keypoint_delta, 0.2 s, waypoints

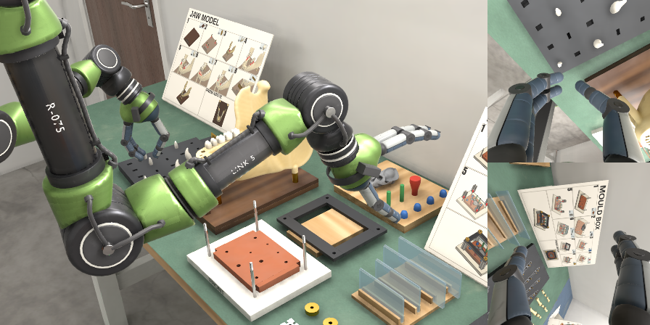R 216 548 883, 81 48 34, 41 -87 27, 126, tips 0 -75 146, 12 74 147, -12 74 147. L -297 699 1323, 0 100 -1, 100 0 -7, 18, tips 0 19 145, 12 -16 146, -12 -17 146. Base. Camera 809, -5 49 87, 100 10 0

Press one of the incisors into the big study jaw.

R500500500t500500500i500500500m500500500 L481525513498500503498500499t500499500i500500500m500500500 B500500500
